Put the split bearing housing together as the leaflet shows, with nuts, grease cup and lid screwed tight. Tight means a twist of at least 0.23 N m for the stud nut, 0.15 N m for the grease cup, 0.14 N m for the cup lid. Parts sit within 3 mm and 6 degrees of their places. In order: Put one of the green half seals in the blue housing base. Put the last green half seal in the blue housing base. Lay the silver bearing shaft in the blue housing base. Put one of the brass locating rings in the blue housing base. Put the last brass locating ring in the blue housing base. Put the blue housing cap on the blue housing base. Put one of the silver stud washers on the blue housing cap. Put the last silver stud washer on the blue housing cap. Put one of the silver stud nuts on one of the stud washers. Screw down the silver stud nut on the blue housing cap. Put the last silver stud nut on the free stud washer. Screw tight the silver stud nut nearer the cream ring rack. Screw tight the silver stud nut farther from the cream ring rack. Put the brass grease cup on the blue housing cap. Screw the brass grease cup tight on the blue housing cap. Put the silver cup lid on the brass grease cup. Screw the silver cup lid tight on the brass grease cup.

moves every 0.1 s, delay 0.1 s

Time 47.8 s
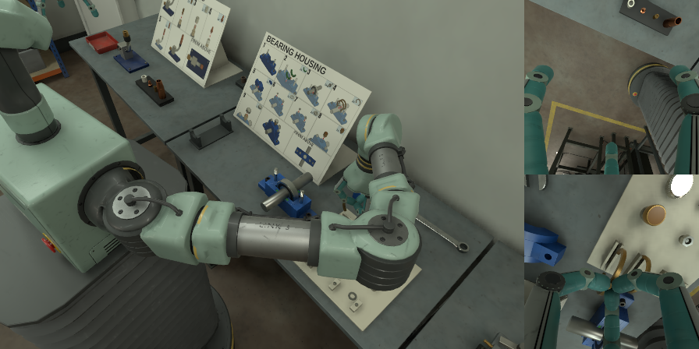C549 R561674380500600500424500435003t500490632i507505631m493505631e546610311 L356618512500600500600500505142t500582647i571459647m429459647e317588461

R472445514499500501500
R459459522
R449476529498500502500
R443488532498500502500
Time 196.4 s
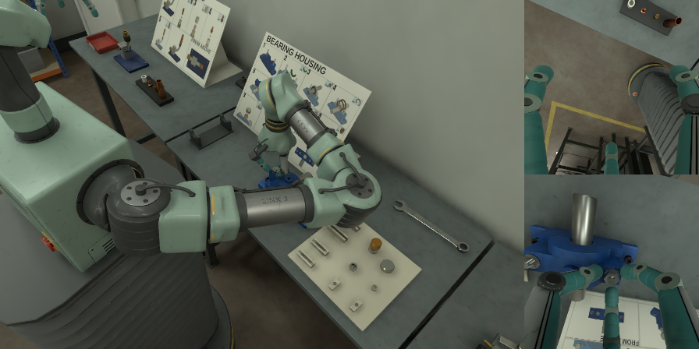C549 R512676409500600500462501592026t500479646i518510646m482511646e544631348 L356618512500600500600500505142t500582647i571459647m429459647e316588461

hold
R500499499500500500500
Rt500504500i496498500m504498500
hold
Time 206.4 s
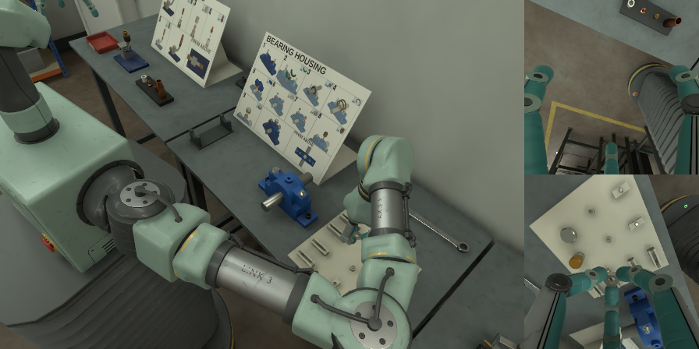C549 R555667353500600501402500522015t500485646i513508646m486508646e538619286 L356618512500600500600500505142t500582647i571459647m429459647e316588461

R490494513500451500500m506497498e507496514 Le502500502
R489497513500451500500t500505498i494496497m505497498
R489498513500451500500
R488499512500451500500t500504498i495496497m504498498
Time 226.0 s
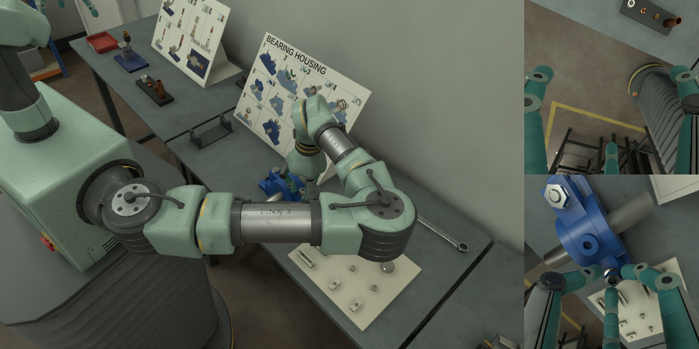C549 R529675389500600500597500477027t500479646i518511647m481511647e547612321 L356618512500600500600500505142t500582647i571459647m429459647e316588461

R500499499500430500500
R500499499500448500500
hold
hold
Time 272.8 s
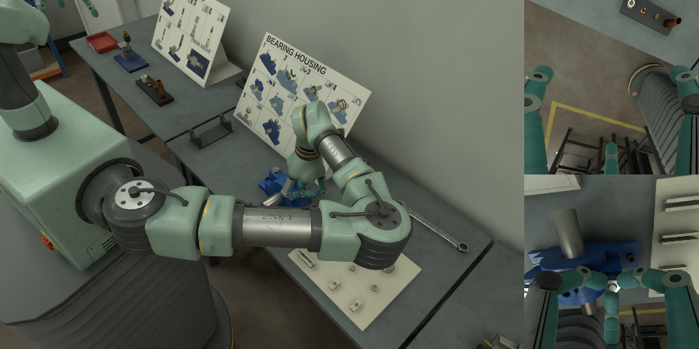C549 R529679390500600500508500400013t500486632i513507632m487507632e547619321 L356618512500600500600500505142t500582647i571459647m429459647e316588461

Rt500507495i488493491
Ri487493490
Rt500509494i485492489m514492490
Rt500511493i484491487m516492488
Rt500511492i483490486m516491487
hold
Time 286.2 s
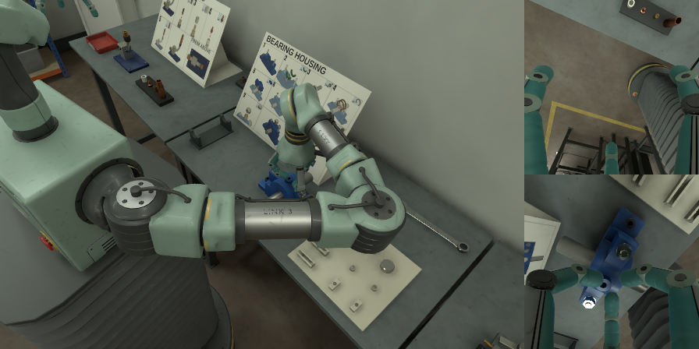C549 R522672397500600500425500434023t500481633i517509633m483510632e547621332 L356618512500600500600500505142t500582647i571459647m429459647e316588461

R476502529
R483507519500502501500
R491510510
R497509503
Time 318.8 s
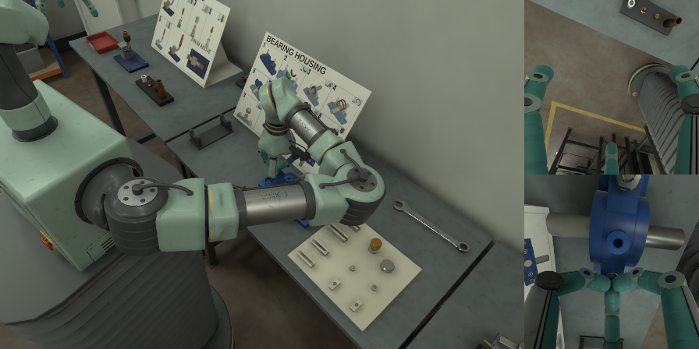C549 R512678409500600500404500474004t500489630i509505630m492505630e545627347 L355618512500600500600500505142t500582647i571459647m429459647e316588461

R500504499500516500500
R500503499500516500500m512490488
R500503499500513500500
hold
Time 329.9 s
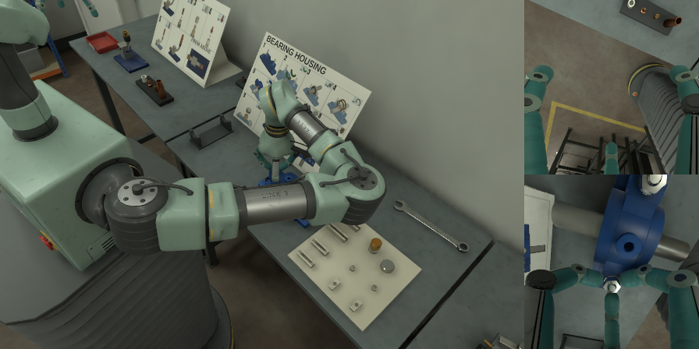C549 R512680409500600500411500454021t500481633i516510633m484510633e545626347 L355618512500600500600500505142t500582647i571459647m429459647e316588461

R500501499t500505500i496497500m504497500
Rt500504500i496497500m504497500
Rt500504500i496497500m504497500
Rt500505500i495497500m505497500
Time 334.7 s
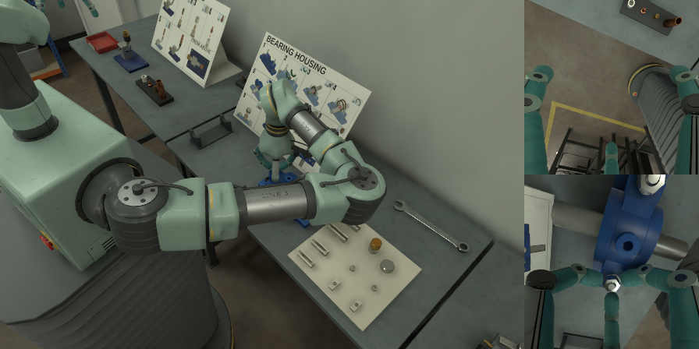C549 R512679409500600500411500454022t500481633i517510633m484510633e545626347 L356618512500600500600500505142t500582647i571459647m429459647e316588461

Rt500505500m505497500
Rt500500499i495497499m505497499
Ri499500499
Rm505497500
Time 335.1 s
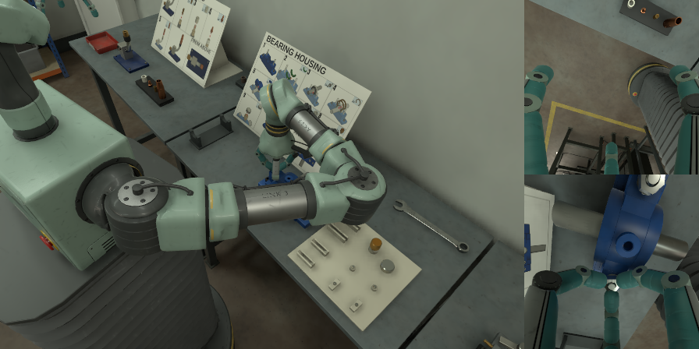C549 R512679409500600500411500454013t500484632i512508633m489506633e545626346 L355618512500600500600500505142t500582647i571459647m429459647e316588461

Rt500502499i497498498m501499499
Rt500503499i495497498m503498498
Ri496497498m502499497
Rt500502499i495497497
Rt500503499m504498498
Rm504498498
hold
Ri495496496
hold
Rt500505497i491494493m507496495
Rt500508495i487492490m511494492
Rt500509495i486492490m512493492
Rt500510494i484491487m513492490
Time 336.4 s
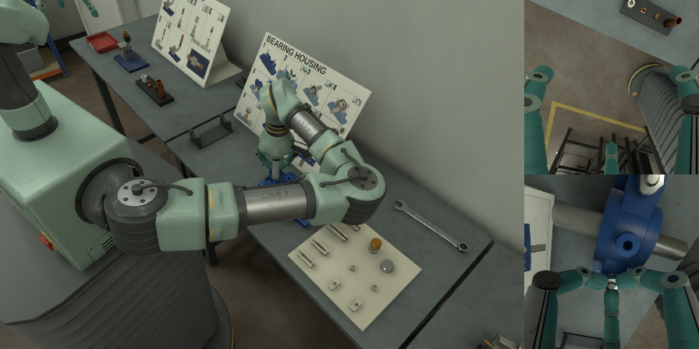C549 R512679409500600500411500454010t500486631i512507633m490506631e545626347 L355618512500600500600500505142t500582647i571459647m429459647e316588461

R501500499500502500500t500511493i483490485m515492489
R500501499500505500500t500512492i481489483m516491487
R500501499500508500500t500511492m514493489
R500502498500509500500i482490485
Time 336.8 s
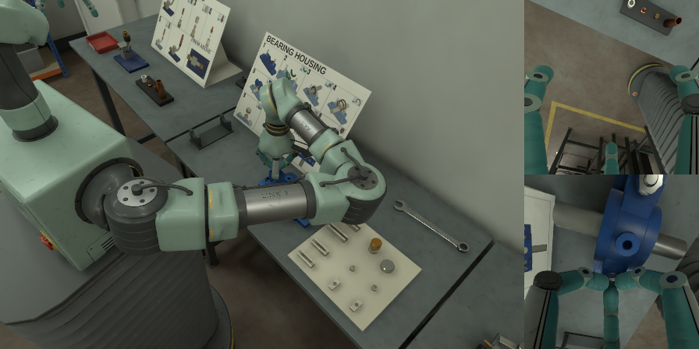C549 R512678409500600500411500455007t500488631i511506632m492504629e545625347 L355618512500600500600500505142t500582647i571459647m429459647e316588461

R500502498500510500500i485491489
R500502498500510500500i485491488
R501502498500511500500t500508494i486492489m512493490
R501502498500511500500t500509494i484491487m513492488
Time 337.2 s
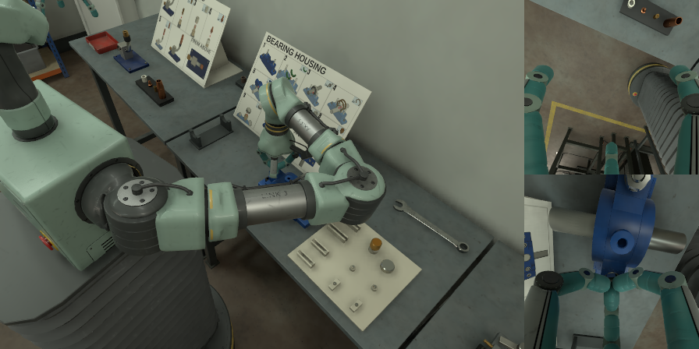C549 R512678409500600500406500465004t500489630i509505631m493504630e545626347 L355618512500600500600500505142t500582647i571459647m429459647e316588461

R500502498500511500500
R500502498500511500500
R500503498500511500500
R500503498500511500500
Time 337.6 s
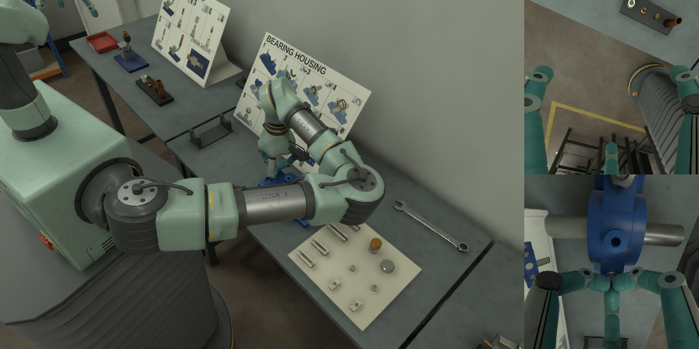C549 R512678409500600500403500477004t500489630i510505631m493504630e545627347 L355618512500600500600500505142t500582647i571459647m429459647e316588461

R500503497500511500500
R500503498500511501500
R500503498500511501500
R500503498500511501500
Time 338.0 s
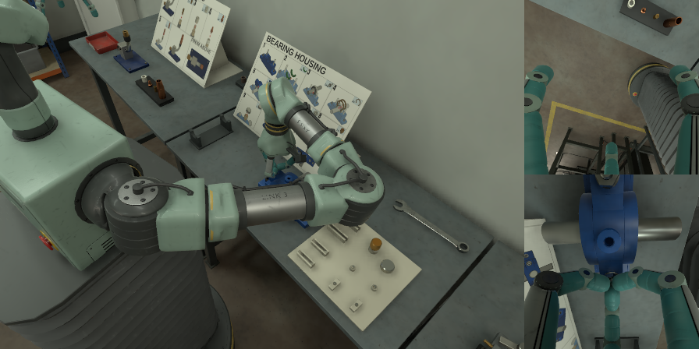C549 R512678409500600501401501487004t500489630i510504631m493505630e545628347 L355618512500600500600500505142t500582647i571459647m429459647e316588461

R500503498500509500500
hold
hold
hold
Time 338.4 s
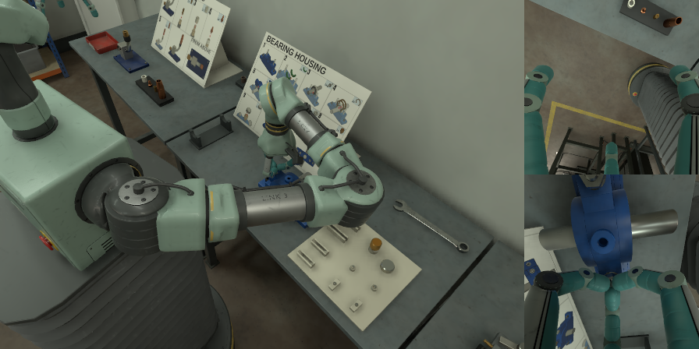C549 R512678409500600501400500497004t500489630i510504631m493505630e545628347 L355618512500600500600500505142t500582647i571459647m429459647e316588461

hold
R500500498t500505497i490496494m508495494
R500497498t500501500i499499500m501499500
R500495499500498500500t500499500i501501500m499501500
R500494499500494500500t500497500i502501500m498502500
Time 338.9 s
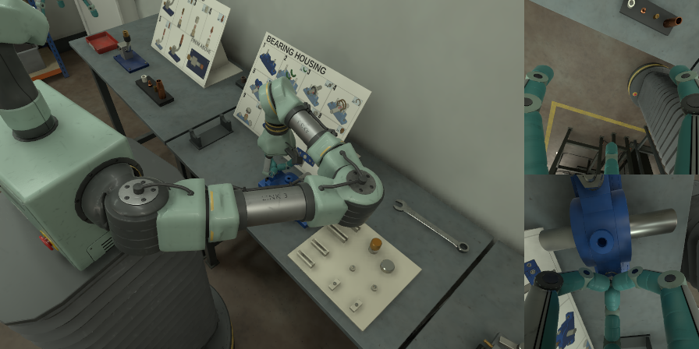C549 R512678409500600500400500497005t500489630i510504631m493505631e545628347 L356619512500600500600500505142t500582647i571459647m429459647e316588461

R500495499500488500500t500495500i504502500m496502500
R499497499500483500500t500495500i505503500m493504500
R500499499500479500500t500496501i505504501m493503501
R500501499500477500500t500497502m494502502
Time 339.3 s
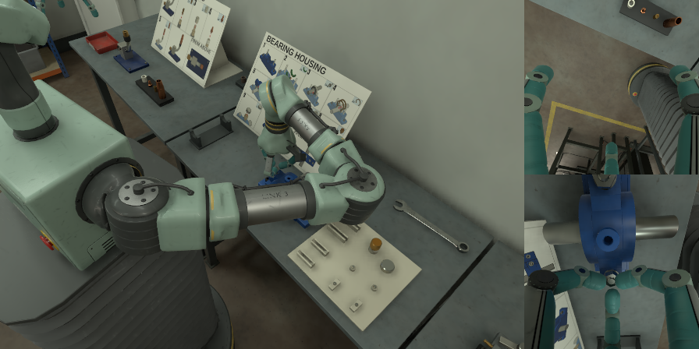C549 R512677409500600500401500484015t500484630i514506631m488508630e545627347 L356618512500600500600500505142t500582647i571459647m429459647e316588461

R501503498500477500500i502503501
R501503498500478500500
R501503498501484500500
R500502498t500499500
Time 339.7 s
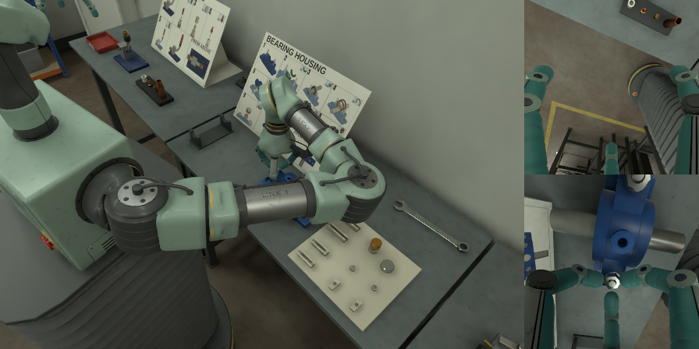C549 R512678409500600500408500460022t500481632i516509632m484509632e545625347 L356618512500600500600500505142t500582647i571459647m429459647e316588461

R499502498
R499502498500499500500
hold
hold
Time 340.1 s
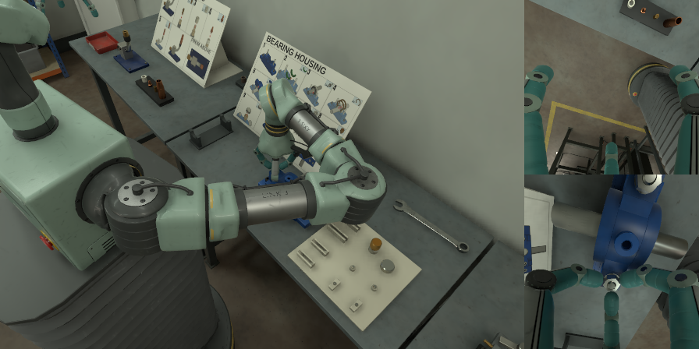C549 R512679409500600500410500456022t500480632i517510632m484509632e545626347 L356618512500600500600500505142t500582647i571459647m429459647e316588461

hold
R500499499500499500500t500504500i497498500m503498500
R500499499500498500500t500505500m504498500
R500499499500497500500t500505500i496498500m504498500
R501499498500497500500t500501500i496498500m504498500
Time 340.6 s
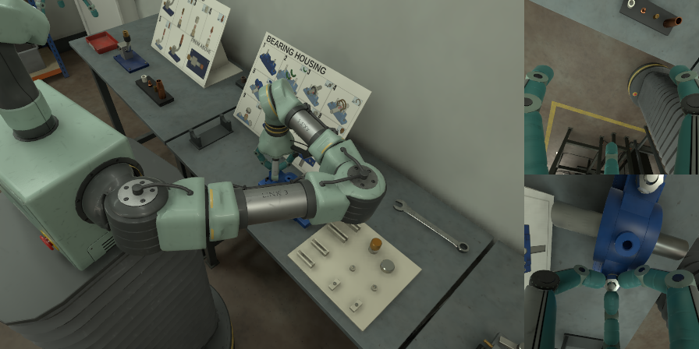C549 R512679409500600500411500455016t500484632i515508632m486508632e545625347 L356618512500600500600500505142t500582647i571459647m429459647e316588461

Rt500499500i501500500m504498500
R501499499m502499500
R501500499t500502499i497498498m502499498
R501501499t500504498i494497497m504498496
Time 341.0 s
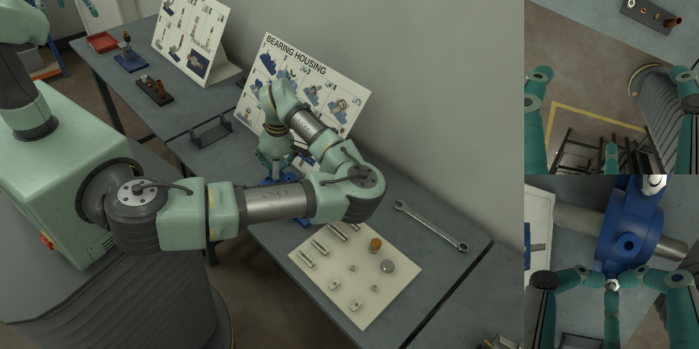C549 R512679409500600500412500452015t500484633i515508632m488507633e545625347 L355618512500600500600500505142t500582647i571459647m429459647e316588461

R501501498t500503499i496498499m502499498
R501501498i497498498m503498498
R500501498t500502499i496497498
Rt500502499m504498498
Rt500503498i495497497m505497497
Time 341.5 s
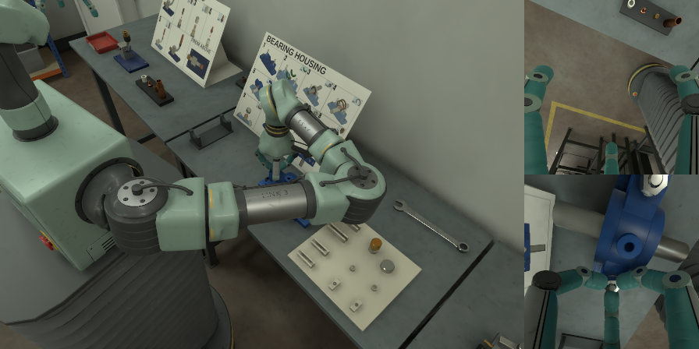C549 R512679409500600500412500453012t500486632i512507632m489506632e545625347 L355618512500600500600500505142t500582647i571459647m429459647e316588461

R500501499i495497497m506497497
Rt500502499i496498498m504498498
R500501499
Rt500503499m505497497
Rt500502499m504498498
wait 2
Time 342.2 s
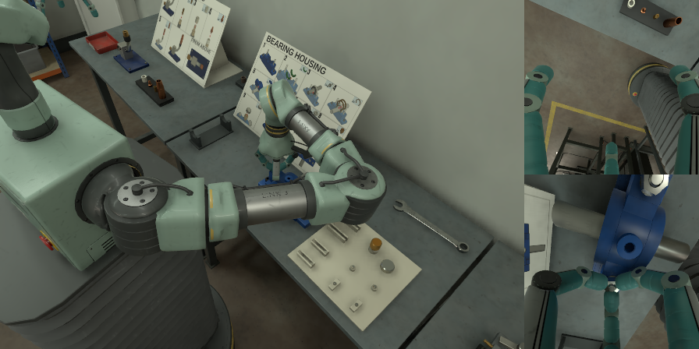C549 R512680409500600500412500453009t500487631i511506631m490505631e545626347 L356618512500600500600500505142t500582647i571459647m429459647e316588461

Rt500504499i495497497m505497497
Rt500504498i494496496m507496496
Rt500506497i492496494m509495494
Rt500507496i489495493m511494493
R500499499500503500500t500506498i491496495m509495495
R500499499500507500500t500507496i489495493m510494493
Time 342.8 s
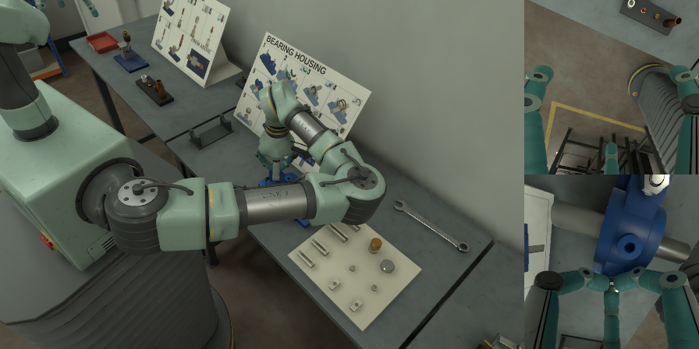C549 R512680409500600500412500453005t500489630i510506630m492505630e545626347 L356618512500600500600500505142t500582647i571459647m429459647e316588461

R500499499500511500500t500508496i489494493m511494492
R501500498500513500500
R500500498500514500500t500507496
R500499498500515500500t500508495i487493491m512492491
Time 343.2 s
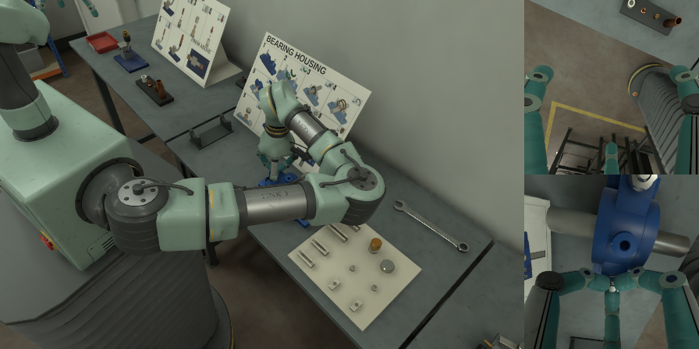C549 R512680409500600500407500464005t500489631i510505631m492506631e545627347 L356618512500600500600500505142t500582647i571459647m429459647e316588461

R500499498500515500500t500509494i486493490m513492490
R500499498500515500500t500508495i488494492m510493492
R500499498500515500500m511492491
R500499498500515500500m510492492
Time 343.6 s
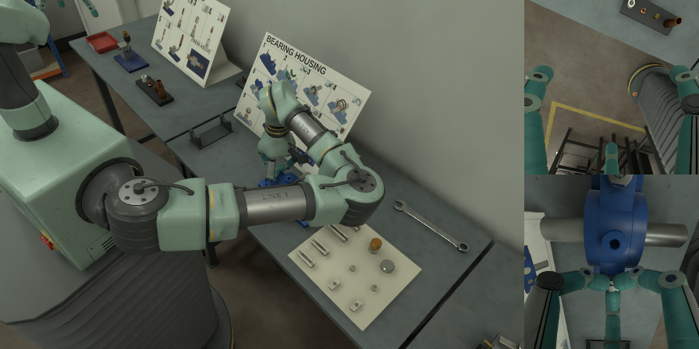C549 R512680409500600500402500480005t500489631i511504631m493506631e545628347 L356618512500600500600500505142t500582647i571459647m429459647e316588461

R500499498500514500500m511492491
R500499498501514500500i487495491
R500499498501514500500i487495492m510492492
R500499498500515500500m511492491
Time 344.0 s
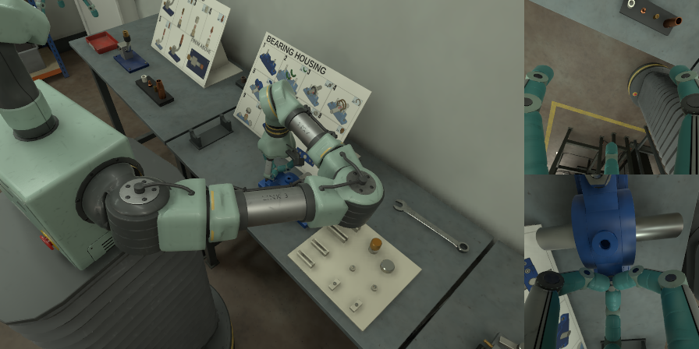C549 R512680409500600500400500496005t500489631i511504631m493506631e545629347 L356618512500600500600500505142t500582647i571459647m429459647e316588461

R500499498500512500500m510492492
Rt500508495
Rt500509494i486495490m512491490
Rt500511493i484494488m513490488
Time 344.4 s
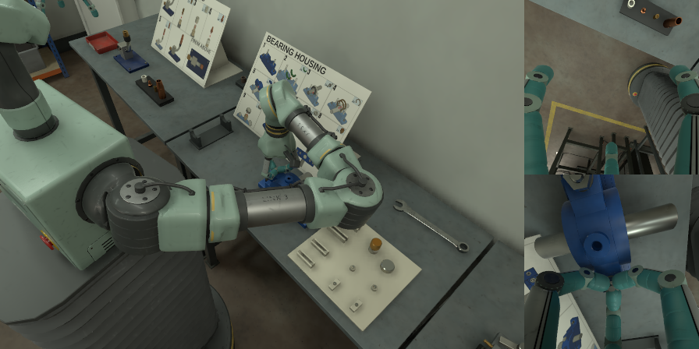C549 R512680409500600500400500506005t500489631i511503631m493507631e544630347 L356618512500600500600500505142t500582647i571459647m429459647e316588461

Rt500512492i482493486m515489486
hold
Rt500510494i485494489m513490489
hold
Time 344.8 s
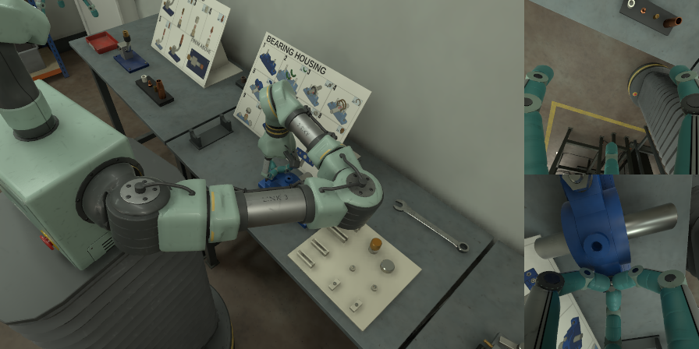C549 R512680409500600500400500506005t500489631i511503631m493507631e544630347 L356618512500600500600500505142t500582647i571459647m429459647e316588461

hold
hold
Rt500508495i487495492m509492492
Rt500503499i495499498m502497498
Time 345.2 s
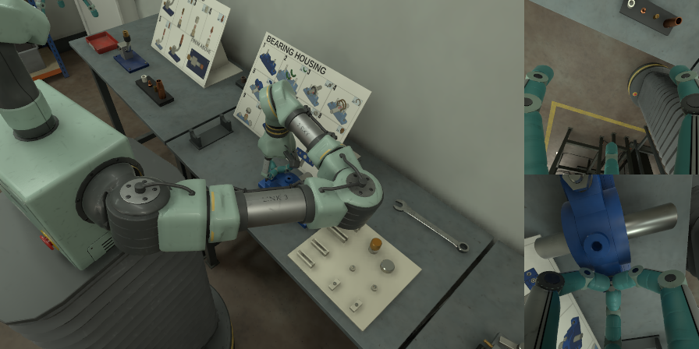C549 R512680409500600500400500506005t500489631i511503631m493506631e544630347 L356618512500600500600500505142t500582647i571459647m429459647e316588461

Rt500497501i502502501m496501501
Rt500494501i505504501m493503501
Rt500492501i506505501m491503501
hold
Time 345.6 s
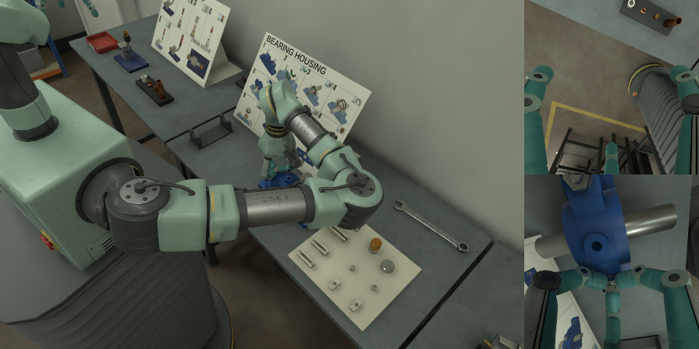C549 R512680409500600500400500506014t500484632i514506632m488508632e544630347 L356618512500600500600500505142t500582647i571459647m429459647e316588461

Ri502503501
Rt500498501
Rt500498501i501502501m498501501
hold
Ri502502501
hold
R501500500500499500500t500499501i502502501
R501499499500496500500m501500500
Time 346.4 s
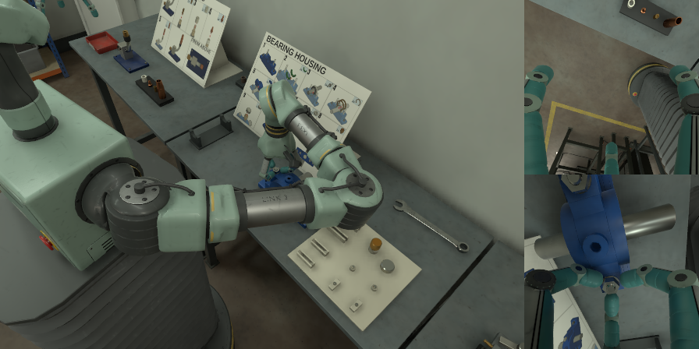C549 R512680409500600500400500506024t500480632i517510632m482510633e544630347 L356618512500600500600500505142t500582647i571459647m429459647e316588461

R501499499500491500500
R500499499500485500500
R500498499501480500500i500500501
R499497499501476500500i499499500
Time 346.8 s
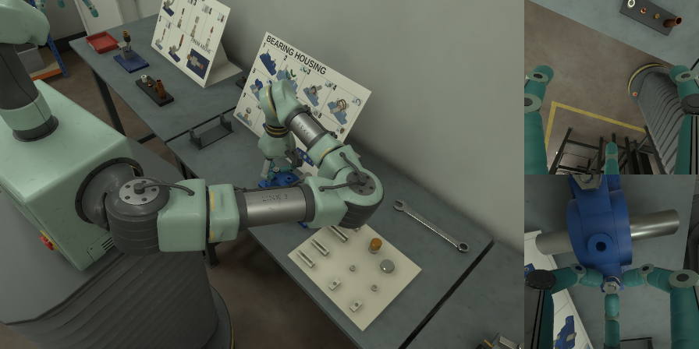C549 R512680409500600500400500493025t500480633i518511633m483510633e545629347 L356618512500600500600500505142t500582647i571459647m429459647e316588461

R499497499500475500500t500500501
R500497499500475500500
R501497499500475500500t500501500i498498499
R502498499500479500500t500501499i498497498
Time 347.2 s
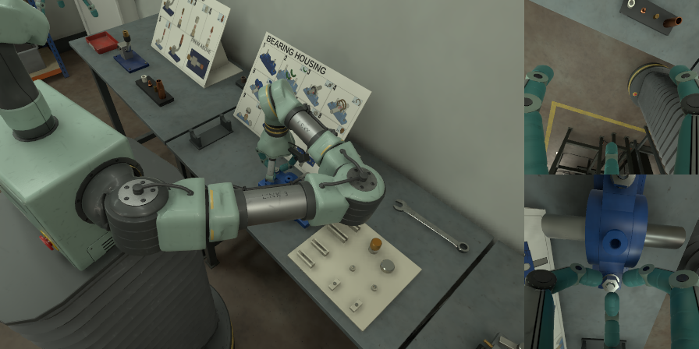C549 R512679409500600500406500466024t500480633i517511633m483510633e545626347 L355618512500600500600500505142t500582647i571459647m429459647e316588461

R501499499500484500500i499499499
R500499499500490500500
hold
hold
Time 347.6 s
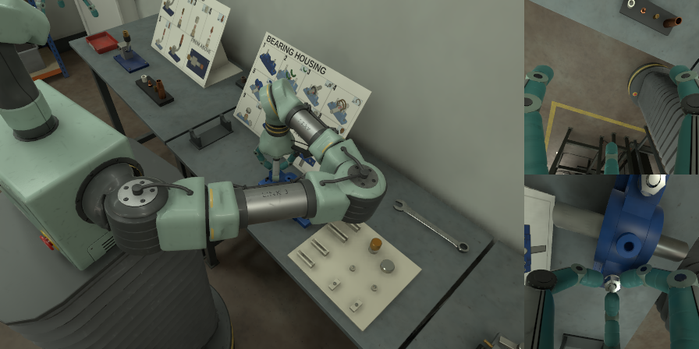C549 R512679409500600500412500453023t500481633i516510632m483510633e545625347 L356618512500600500600500505142t500582647i571459647m429459647e316588461

hold
hold
R500499498501511500500
R501499498501521500500
R501499498500529500500
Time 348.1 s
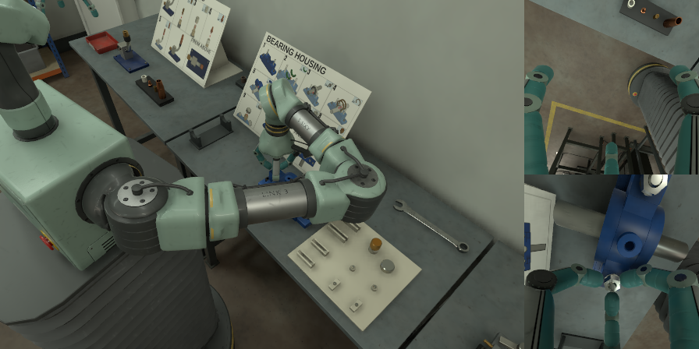C549 R512679409500600500410500456023t500481633i516510632m483510633e545626347 L356618512500600500600500505142t500582647i571459647m429459647e316588461

R500499499500530500500
R500500499500523500500
R500500499
hold
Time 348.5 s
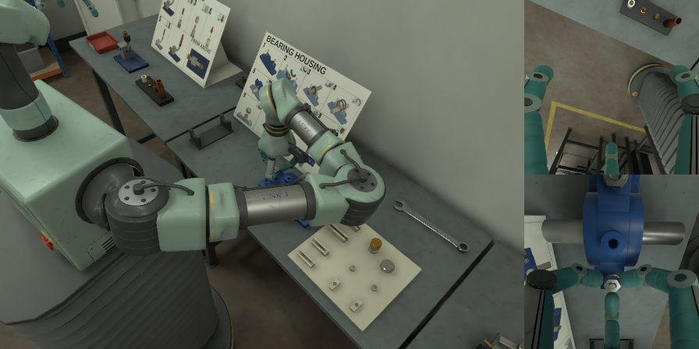C549 R512679409500600500401500485023t500481633i516510632m483510633e545628347 L356618512500600500600500505142t500582647i571459647m429459647e316588461

hold
hold
Rt500504500i497498500m504497500
Rt500505500i496498500
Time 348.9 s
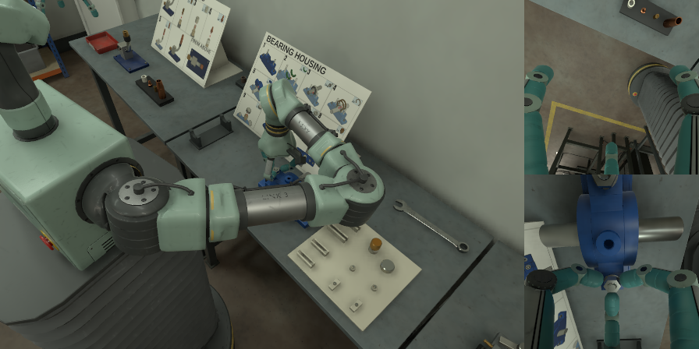C549 R513679409500600500401500487023t500481633i516510632m483510633e545628347 L356618512500600500600500505142t500582647i571459647m429459647e316588461

Ri496498500m504497500
Rt500504500i496498500m505497500
Rt500504500i496497500m505497500
Rt500504500i498499500m505497500
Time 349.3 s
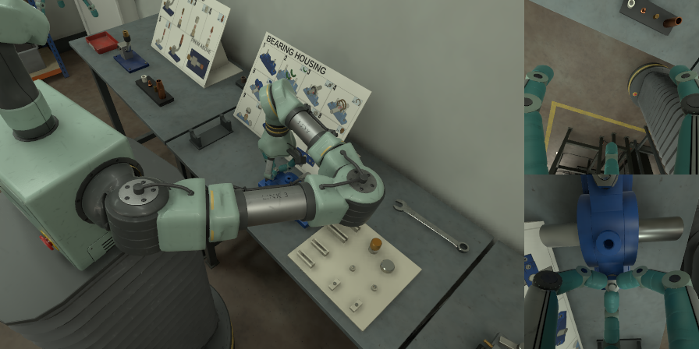C549 R513679409500600500401500487012t500486633i513508633m489506633e545628347 L356618512500600500600500505142t500582647i571459647m429459647e316588461

Rt500502500i500500499m505497499
Rt500502498i496498497m504498497
Rt500504497i494496496m506496495
R500501498i493496497m506496495
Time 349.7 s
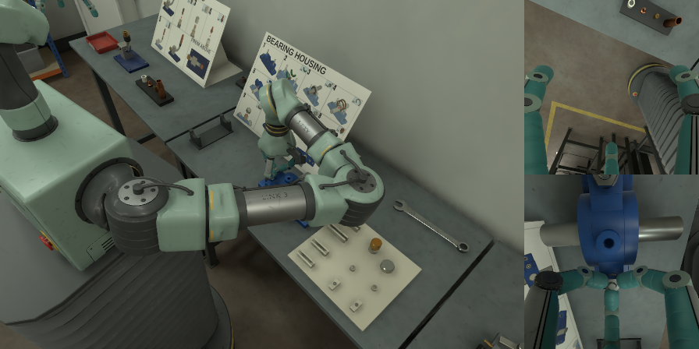C549 R512679409500600500401500487012t500486633i513508632m489506634e545628347 L355618512500600500600500505142t500582647i571459647m429459647e316588461

Rt500504498i495497498m505497496
R500501498
R500501498i495497497m505498496
Rt500504498i494496497m506497496
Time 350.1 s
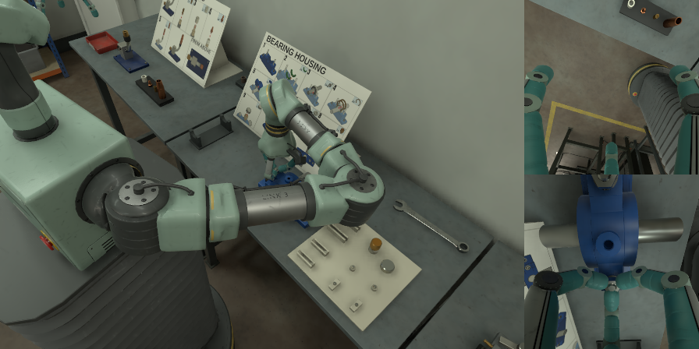C549 R513679409501600500401501487010t500487632i512507632m490506632e545628347 L356618512500600500600500505142t500582647i571459647m429459647e316588461

R500501498t500504500i496497500m504497500
Rt500504501m504498501
Rt500501500i499500500m501499500
Rt500504497i494497496m506497496
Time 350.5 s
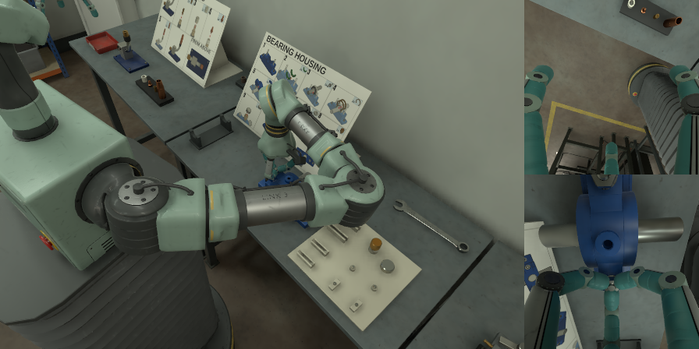C549 R513679409501600500401501487012t500486634i512507634m488508635e545628347 L355618512500600500600500505142t500582647i571459647m429459647e316588461

Rt500507496i490495494m510493493
hold
R500501499m508495495
hold
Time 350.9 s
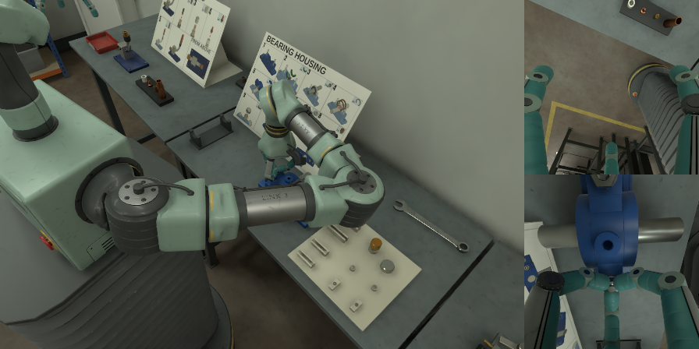C549 R512680409500600500401500487006t500489632i509506632m491505632e545628347 L355618512500600500600500505142t500582647i571459647m429459647e316588461

hold
Ri494496496
hold
hold
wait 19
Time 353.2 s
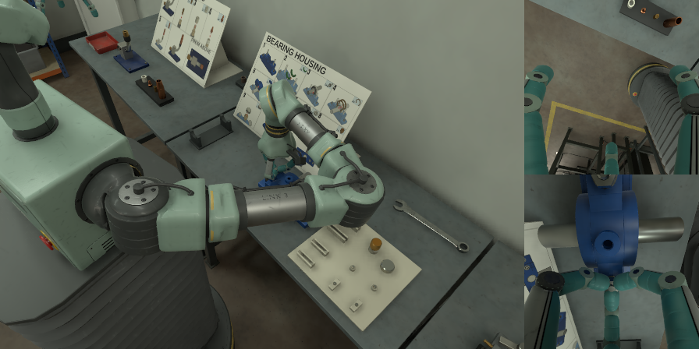C549 R512680409500600500401500487005t500489632i509505632m491505632e545628347 L355618512500600500600500505142t500582647i571459647m429459647e316588461

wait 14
Rt500506497i491495495m509495495
Rt500510494i486492490m514492490
Rt500513491i482490486m518490485
Rt500513491i482490485
R500500498500504500500
R500500498500507500500m518489485
R500500498500510500500
R500500499500512500500
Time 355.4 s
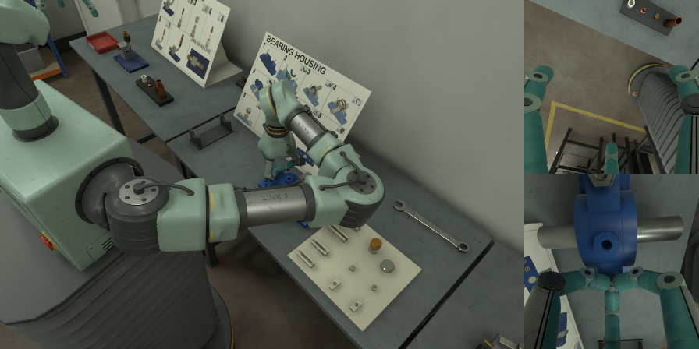C549 R512680409500600500400500491005t500490632i509505632m492506632e545629347 L356618512500600500600500505142t500582647i571459647m429459647e316588461

R500500498500512500500
R500500498500513500500
R500500498500512500500
R500500498500512500500
